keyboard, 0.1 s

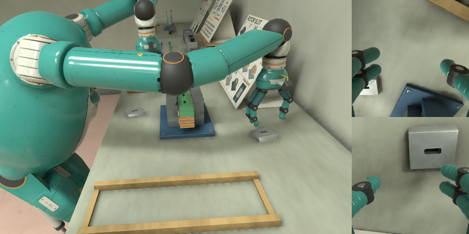R 249 359 729, 0 100 0, -96 0 -27, 72, tips 0 -45 145, 12 44 146, -12 44 146. L -110 308 1020, 0 100 0, 93 0 38, 72, tips 0 46 145, 12 -44 147, -12 -44 147. Base. Camera 401, -2 43 90, 100 5 0

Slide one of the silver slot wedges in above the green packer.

R> a3 s7
